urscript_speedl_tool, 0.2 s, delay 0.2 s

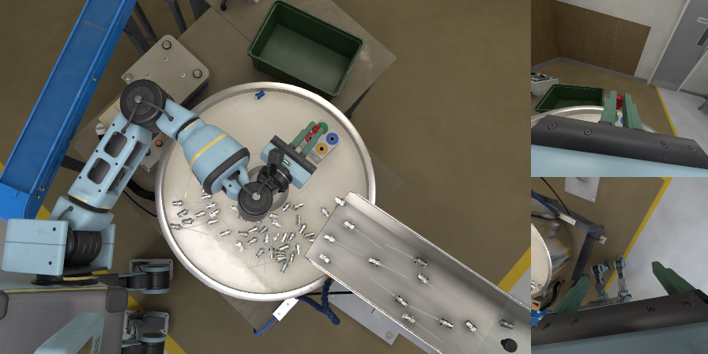R -126 759 -460, 0 100 0, -5 0 -100, 110. L 109 855 223, 62 19 76, 78 0 -63, 12. Base. Camera 1042, 0 99 14, 100 0 0

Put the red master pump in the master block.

speedl(in_tool([0.000, 0.000, 0.000, 0.00, 0.00, 0.00]), a=5) # right
rq_move(0) # right
speedl(in_tool([-0.123, 0.003, 0.028, 0.00, 0.00, 0.00]), a=5) # left
rq_move(255) # left
set_base([0.000, 0.000, 0.00])
